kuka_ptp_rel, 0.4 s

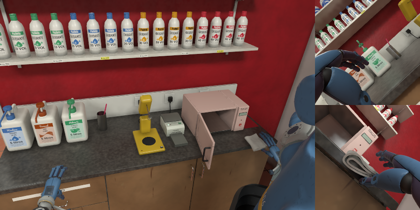R joints 36 97 -132 115 -53 -110 168, 112 -791 823, 58 -59 -56, 40 -40 83, 85, tips 23 62 141, 27 157 115, 4 165 123, -17 153 120. L joints 40 20 -26 66 109 -45 -76, 938 119 926, 42 -64 -65, -35 54 -76, 116, tips 15 27 139, 23 -111 142, 6 -111 142, -10 -112 137. Torso joints 475. Camera 176 569 1821, 42 -76 -50, -87 -49 3

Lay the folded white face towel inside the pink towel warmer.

R: PTP_REL {A1 -0.03, A2 0.11, A3 0.00, A4 0.10, A5 -0.15, A6 -0.43, A7 0.00}
R: GRIP(83.2)
